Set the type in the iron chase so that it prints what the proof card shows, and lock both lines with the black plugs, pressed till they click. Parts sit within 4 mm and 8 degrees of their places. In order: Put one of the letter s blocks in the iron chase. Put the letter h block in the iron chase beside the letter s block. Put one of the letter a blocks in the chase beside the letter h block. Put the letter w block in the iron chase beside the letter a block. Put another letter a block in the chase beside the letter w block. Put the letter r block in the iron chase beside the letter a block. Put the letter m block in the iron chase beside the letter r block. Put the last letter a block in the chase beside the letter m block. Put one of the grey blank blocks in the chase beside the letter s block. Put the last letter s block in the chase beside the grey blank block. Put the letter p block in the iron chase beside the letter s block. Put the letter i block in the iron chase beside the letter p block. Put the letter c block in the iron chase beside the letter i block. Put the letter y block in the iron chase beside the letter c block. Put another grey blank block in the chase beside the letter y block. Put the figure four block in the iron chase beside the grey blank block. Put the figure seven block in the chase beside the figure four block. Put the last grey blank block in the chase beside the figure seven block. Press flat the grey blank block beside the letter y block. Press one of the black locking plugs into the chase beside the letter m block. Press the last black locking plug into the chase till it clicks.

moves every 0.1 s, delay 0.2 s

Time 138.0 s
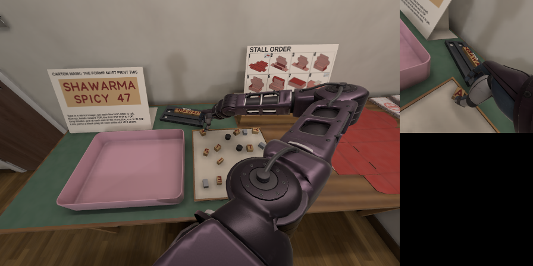C549 R507616362475596487456501590026t513513604i513566605m505536562r492534556l483532550e583549317 E451549

R500509499
hold
hold
hold
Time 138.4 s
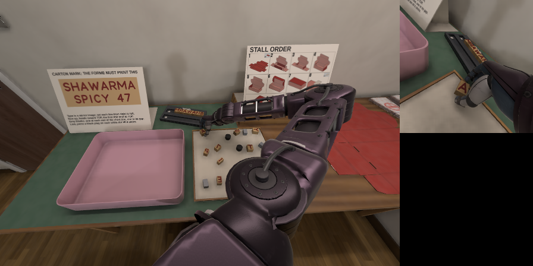C549 R508622362475596488457501590026t513513604i513566605m505536562r492534556l483532550e582550319 E451549

Rt500505500i500496500
hold
Ri500496500
Rt500504500i500496500
Rt499504500
Ri499496500
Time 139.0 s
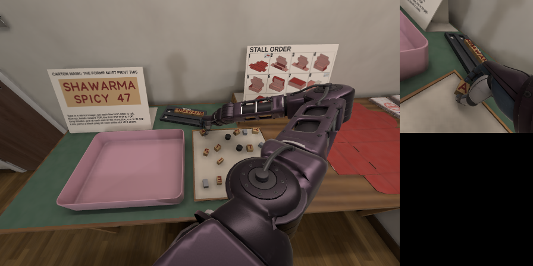C549 R508622362475596488457501590020t513517604i513562605m505536562r492534556l483532550e582550319 E451549

Rt500504500
Rt500504500i500496500
R499493499i501497499
R499479499t501509498i502490498m500500498r500500498l500501499
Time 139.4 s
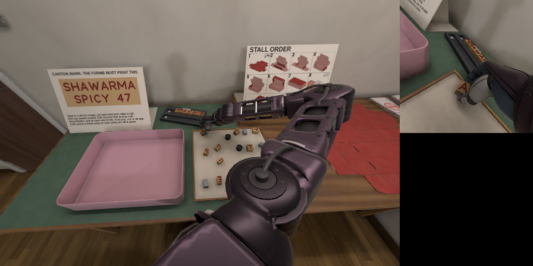C549 R508622362475596488457501590015t512520605i512559605m505536562r492534556l483532550e582550319 E451549

R498472501501501500500t501516495i502484495m500500497l500500498e507498493
R496476503501502500500t502517494i502484495r500500497
R489483508501504501500t501518494i502483495m500500497l501500498
R481488516502508501500m500500497r500500498l501500498
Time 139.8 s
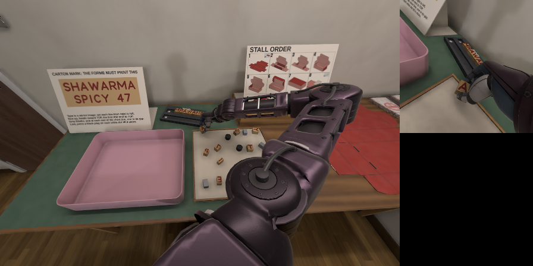C549 R507615363475596489458500591012t513522604i513558605m505536560r492534554l482533549e584549317 E451549

R469492528504512501500r500500498
R458497539506517501500t502517495m500500497r500500498l500500498
R450502547508521501500
R444503552509524501500m500500497r500500498l500500498
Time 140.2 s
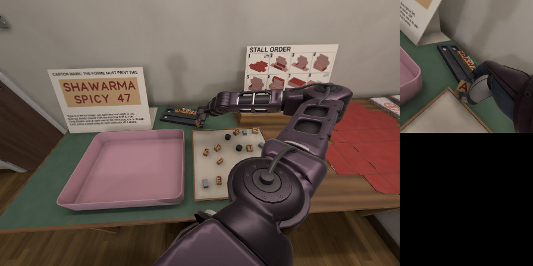C549 R498610371473596495469496595012t512523604i513558605m505536557r492534551l483533546e574552325 E451549

R444503551509524501500
R448503546509523501500e427514527
R456504538508519500500m500501499r500501498l500501499e433512518
R464505531507516499500e440511511
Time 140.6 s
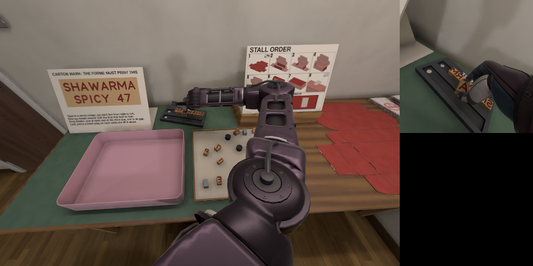C549 R480612389473596511496488599012t512522604i513558605m505536554r492533550l483533545e555557336 E451549

R474507521505511499500e455510505
R483506513503507500500
R491504506502504500500m500501500r499501499l500501499
hold
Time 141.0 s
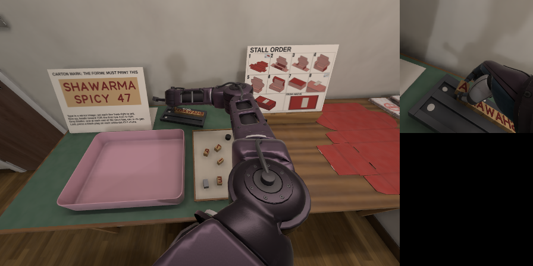C549 R466614402477594524517480596012t512522604i513558605m505537553r492534548l482534544e533561341 E451549

hold
hold
hold
R500506498
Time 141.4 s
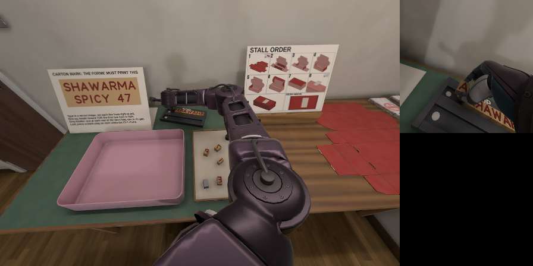C549 R463615404478594526521478595013t512522604i513558605m505538553r491535547l482535543e528562341 E451549

R500512496501500500500
R499513496
R500509497
R499504497
R499501496499500500500
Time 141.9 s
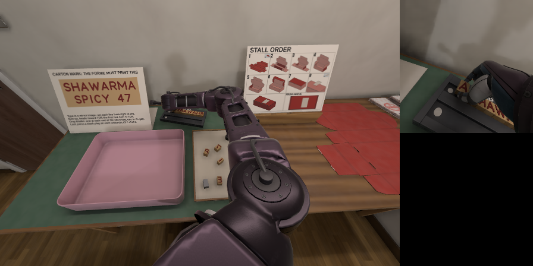C549 R463619404478594527521477595013t512522604i513558605m505538553r491535547l482535543e528564341 E451549

R499500498492500502500
R500501501486500503500
R500502503484500504500
R500502503486500503500
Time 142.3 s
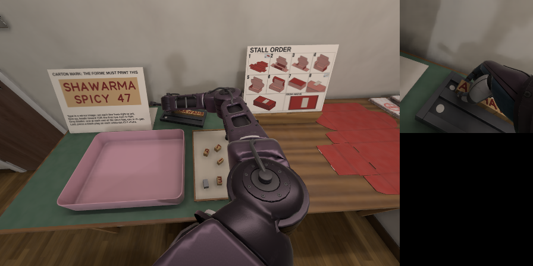C549 R463620403477594524521481596012t513523604i513558605m505538553r491535547l482535543e527565341 E451549

R503501501492500502500
R506501499
hold
hold
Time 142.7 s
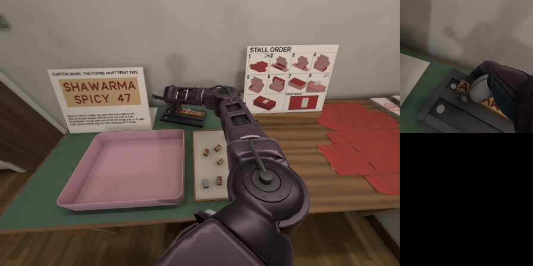C549 R463622404473596506521500598012t513523604i513558605m505538553r491535547l482535543e526564341 E451549

hold
R500499499t501512497i502486496r500501500
R501498499t500504499i500495499
Rt500499500i500501500r500499500
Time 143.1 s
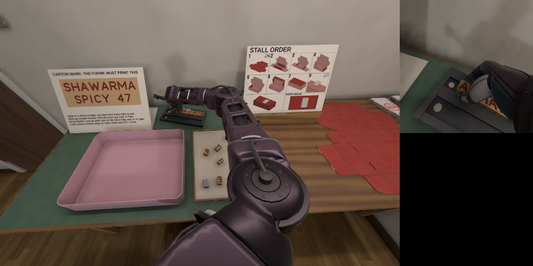C549 R464622404473596506522500598012t513523604i513558605m505538553r491535547l482535543e527564341 E451549

Rt500497500i500503500r500499500
R500498498t500496500i500505500
R500495498t500490500i500509500m500499504r500500503l500500502
R500485498t500492500i500506500m500498506r500499503l500499502
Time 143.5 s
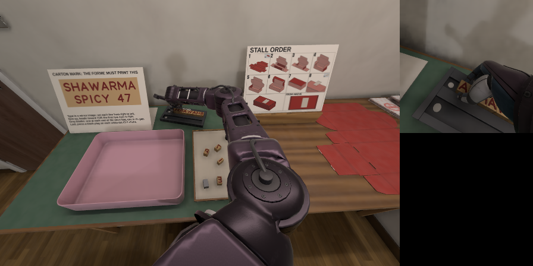C549 R465622404473596506522500598016t513521604i512560605m505538553r492535547l482535543e527564341 E451549

R500475499t500495500i500503500m500498506r500499506l500498505
R503475497m500500505l500499503
R507483495500499499500m500501504e510490501
R517491491r500500502l500500501e520491500
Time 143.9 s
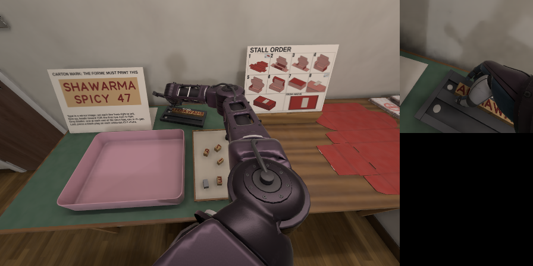C549 R465615404473596506522500598026t513512604i512567605m505536559r492534552l482533546e529561341 E451549

R528495487499499498500r500500502l500500501
R543497480499498496500m500500501
R554497475499497495500l501500501
R564498472498496495500l501500502
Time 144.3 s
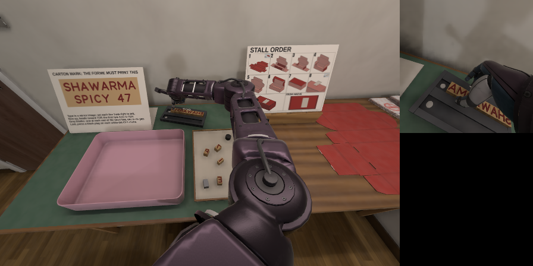C549 R471612401475597506521500598027t513512604i512567605m505537562r492534554l482533548e536558341 E451549

R569499470498496494500
R571500469498496494500
R571499468499496494500
R570497468498496494500
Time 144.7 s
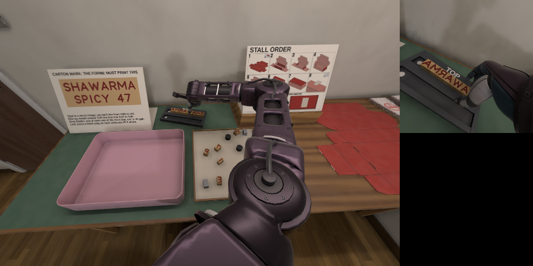C549 R498612389482598503516500599027t513512604i512567605m505537563r492534555l482533550e565554332 E451549

R570493469498496493500e552486455
R570486470498497493500e549488448
R570481471499497494500e544486443
R565479472499497494500e536485444
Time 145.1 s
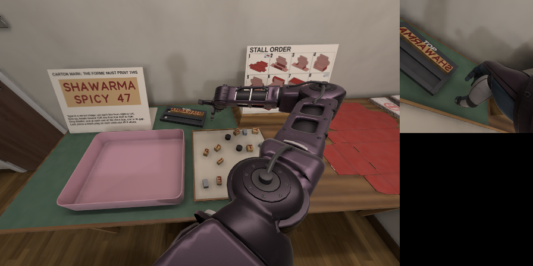C549 R526610377490600501511500599027t513512604i512567605m505537563r492534555l482533550e586549314 E451549

R559482474499497494500
R546494479499497496500
R535510484499498497500
R523524490
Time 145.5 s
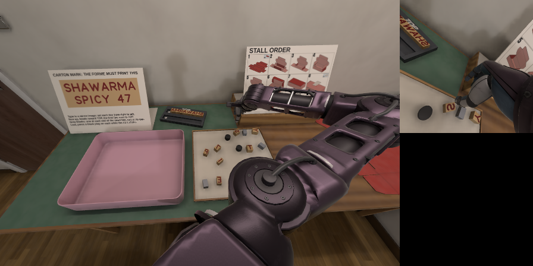C549 R549604368497600500507500600027t513512604i512567605m505537563r492534555l482533550e596545298 E451549

R513529494500499498500
R505521497
hold
hold
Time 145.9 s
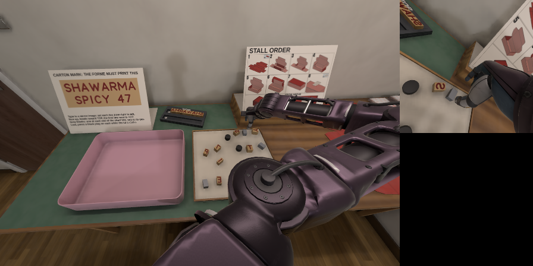C549 R560611363500600500505500600027t513512604i512567605m505537563r492534555l482533550e599544290 E451549

hold
hold
R498500500
hold
R498500500
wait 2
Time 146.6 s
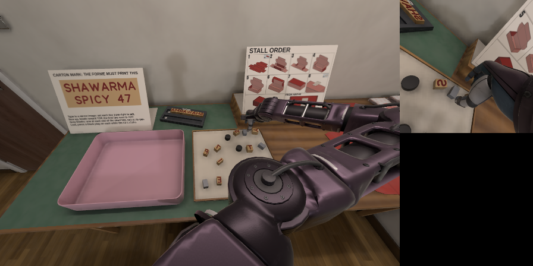C549 R560613363500600500504500600027t513512604i512567605m505537563r492534555l482533550e599544290 E451549

R499514500500502500500
R499527500500504500500
R499527500500504500500
R498519500e499510505
R498509499e499506503
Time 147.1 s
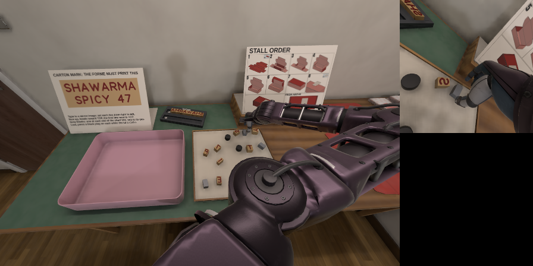C549 R560618363500600500507500600027t513512604i512567605m505537563r492534555l482533550e598547292 E451549

Re500505500
hold
hold
hold
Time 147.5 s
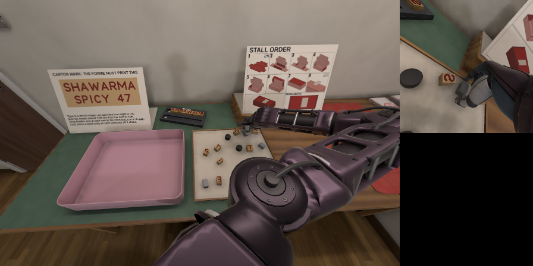C549 R560623363500600500509500600027t513512604i512567605m505537563r492534555l482533550e598549294 E451549

Rt500505500i500495500
hold
Rt500505500i500495500
Rt500504500i500495500
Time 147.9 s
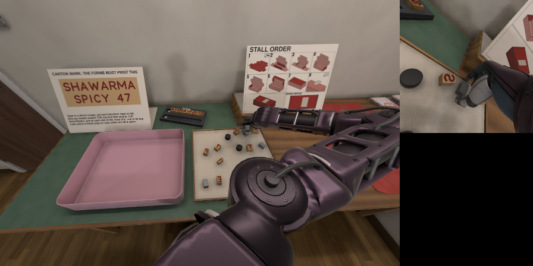C549 R560622363500600500509500600024t513514604i512565605m505537563r492534555l482533550e598549293 E451549

Rt500504500i500495500
Ri500495500
Rt500504500i500495500
Rt500500499i500499500
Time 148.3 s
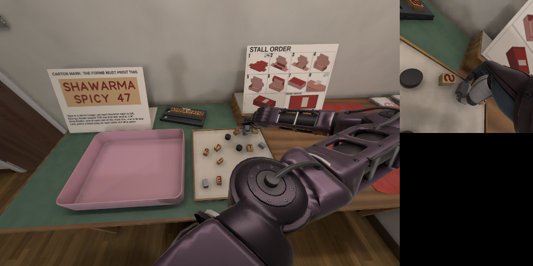C549 R560622363500600500509500600016t513519604i513559605m505537563r492534555l482533550e598549293 E451549

Rt500507498i501493498m500500499r500500499l500500499
Rt501513497i502487496m500500497r500500498l500500498
Rt502518495i503483494r500500497
Ri502484495m500500497l501500498
R499492500i502484495m500500497r500500498l501500498
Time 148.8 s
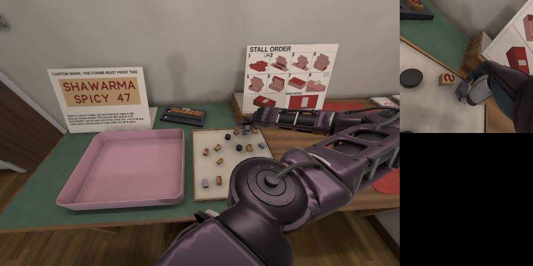C549 R560622363500600500509500600014t513520604i513556605m505537561r492534555l482533549e598549293 E451549

R500477500r500500498
R498464500m500500497r500500498l500500498
R495457501499500500500
R487461505498501500500m500500498r500500498l500500498
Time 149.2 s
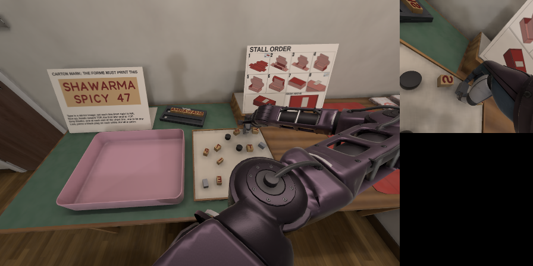C549 R560619363500600500509500600013t513521604i513556605m505537558r492533552l483533547e598547292 E451549

R476471510497501500500m500500498r500500498
R460488515496502500500
R445508520494503501500
R433519524493504501500m500501498r500501499l500501499
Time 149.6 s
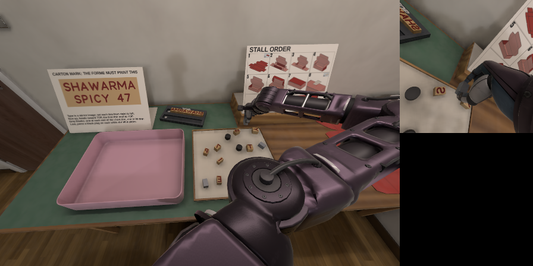C549 R556604365500600498510502599013t513521604i513556605m506537555r492533550l482533545e597542294 E451549

R426520526492505501500
R426514525492505501500
R431509521493504501500
R441506518494503501500t501517496r500501499l500501499
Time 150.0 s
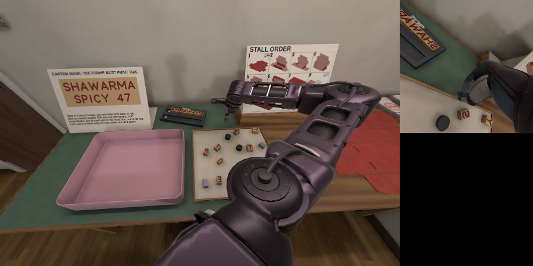C549 R531609373498599488515512598013t513521604i513556605m506538553r492534548l482534544e583548317 E451549

R454507516496503501500e458510527
R467507512497502501500e468505518
R480506507
R490504503500501500500t501517495r499501499
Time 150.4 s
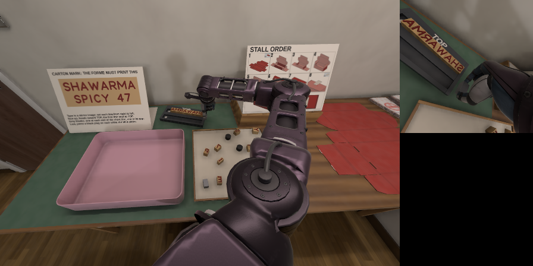C549 R508612381496598479520522596013t513521604i513556605m506538553r492535548l482535543e563554333 E451549

hold
hold
hold
hold
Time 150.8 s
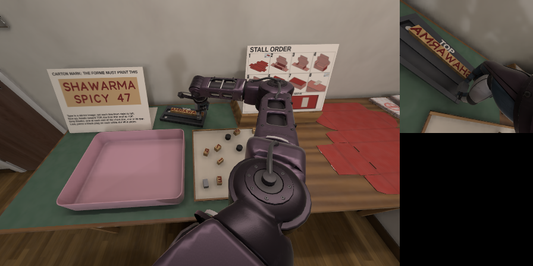C549 R502614383495597477521523595013t513521604i513556605m506538553r491536547l482535543e557555335 E451549

hold
R500499498
R501499498
hold
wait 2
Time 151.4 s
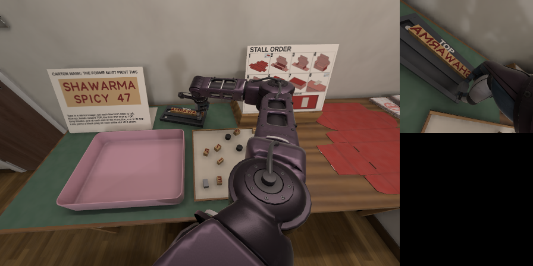C549 R503614383495597478521523595013t513521604i513556605m506538553r491536547l482535543e558555335 E451549

R499506499
R499512499
R499514499
R499511500
R500506501
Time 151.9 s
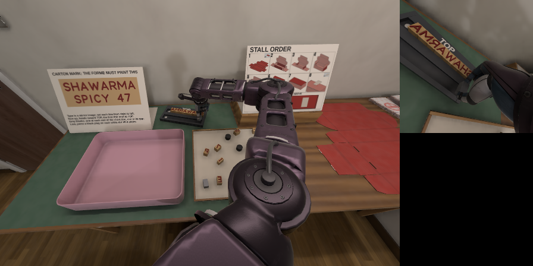C549 R503617383495597478521523595013t513521604i513556605m506538553r491536547l482535542e558556335 E451549

R500502502502500500500
R500501500508500498500
R500501496514500497500
R499502494516500497500
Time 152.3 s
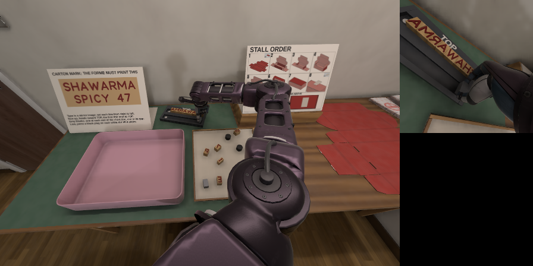C549 R503620384495597478521522595013t513521604i513556605m506538553r491536547l482535542e557557336 E451549

R499502494514500497500
R501502495508500498500
R504502495
hold
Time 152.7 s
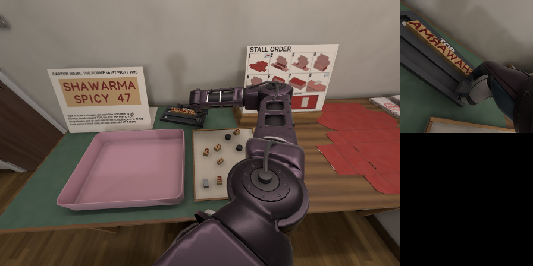C549 R503621383499600497522503598014t513521604i513556605m506538553r491536547l482535542e558557335 E451549

hold
hold
R501499499t500509498i501491498
Rt500499500i500499500
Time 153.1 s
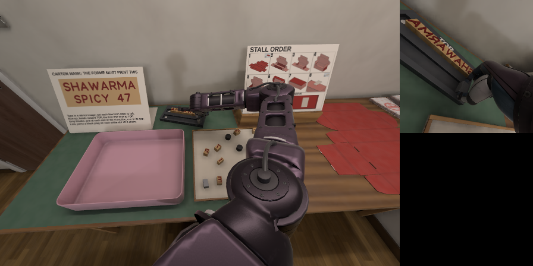C549 R504621382500600500521500598013t513521604i513556605m506538553r491536547l482535542e560557334 E451549

Rt500498500i500502500
R501499499t500496500i500504500
R500498499t500492500i500508500m500499502r500500501l500500501
R499495499i500508500m500500505r500498505l501497503
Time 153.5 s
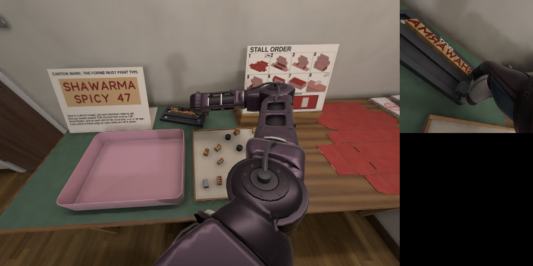C549 R504621382500600500522500598016t513519604i513558605m506538553r491536547l482535542e560557334 E451549

R499484500i500505500m500500505r500499504l500499504
R500474499t499498500m500500505l500499505
R503476498m500500504r500500502l500500504
R507484498500502500500m500499504l501499503
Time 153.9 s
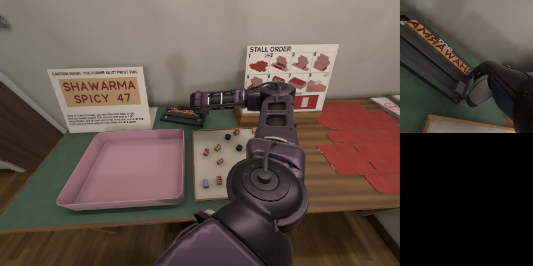C549 R504619382500600500521500598027t513512604i513566605m506538557r491534550l482533545e560557334 E451549

R517492497500504500500r500500502
R529496495500507500500r500500502
R546495493500510500500m500500501l500500501
R558492491500513500500r500500502
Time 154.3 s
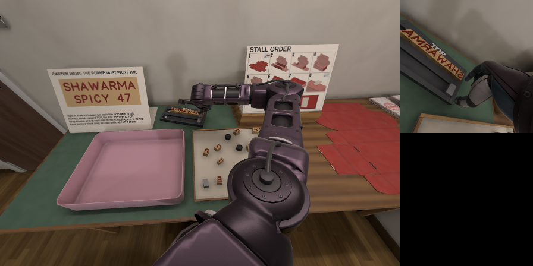C549 R507612382500600500524500597027t512512604i513566605m506537561r491534552l482533549e564555333 E451549

R567484491500516500500
R571478491500517499500
R572471491500517499500e535477462
R571469489499517500500e529467462
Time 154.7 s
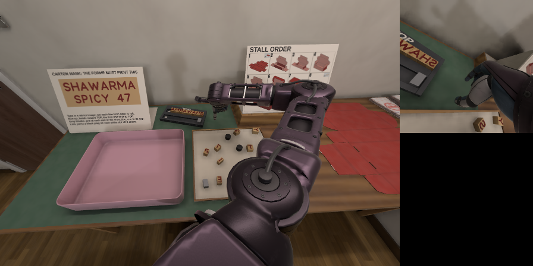C549 R528608379499600500540500592027t512512604i513566605m506537562r491534555l482533550e577550323 E451549

R572478488499517500500e521457463
R573490488500517499500e513456467
R573497489500517499500e509465470
R572499489500517500500
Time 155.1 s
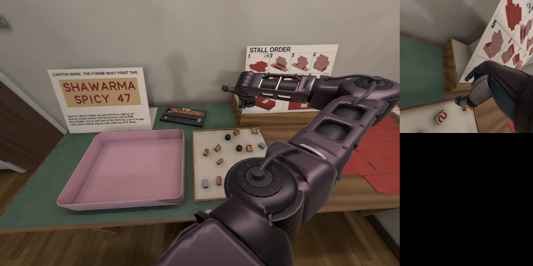C549 R557599375499600499560501580027t512512604i513566605m506537562r491534555l482533550e589539308 E451549

R569504490500516500500
R562509491500514499500
R550511492500512499500
R537512494500509499500
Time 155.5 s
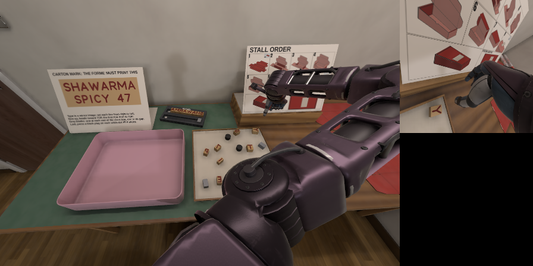C549 R586598371499600500577501564027t512512604i513566605m506537562r491534555l482533550e593528297 E451549

R524523496500506499500
R513533498500503499500
R505527499
hold
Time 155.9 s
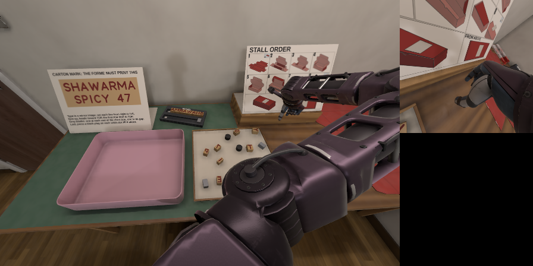C549 R603604369500600499584501554027t512512604i513566605m506537562r491534555l482533550e594529296 E451549

hold
hold
hold
hold
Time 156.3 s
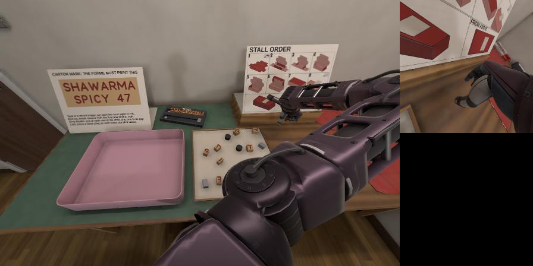C549 R604611369500600499585500553027t512512604i513566605m506537562r491534555l482533550e593532298 E451549

R497500501
hold
hold
hold
hold
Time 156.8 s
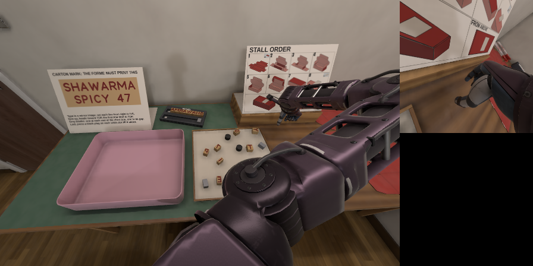C549 R604611369500600499585500553027t512512604i513566605m506537562r491534555l482533550e593532298 E451549

B505505500
B513515500
B523525500
B531534499
R496498499500501500500 B537541499
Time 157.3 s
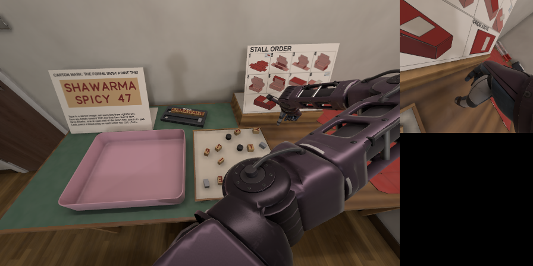C549 R603612369500600499585501553027t512512604i513566605m506537562r491534555l482533550e591532298 E451549

R499500500 B541546499
B542546500
B541545499
B538542499
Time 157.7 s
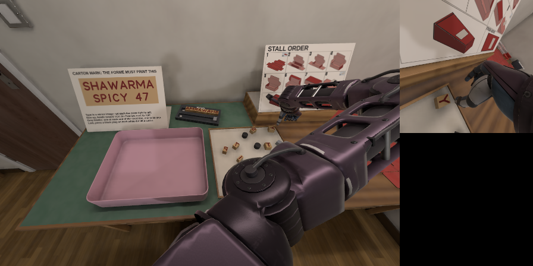C549 R603611369500600500585501552027t512512604i513566605m506537562r491534555l482533550e593532298 E451549

B532536499
B524527500
B515517500
hold
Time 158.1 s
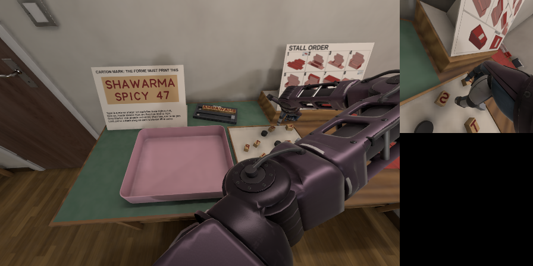C549 R604611369500600499585500552027t512512604i513566605m506537562r491534555l482533550e594532299 E451549

R501500499
hold
hold
hold
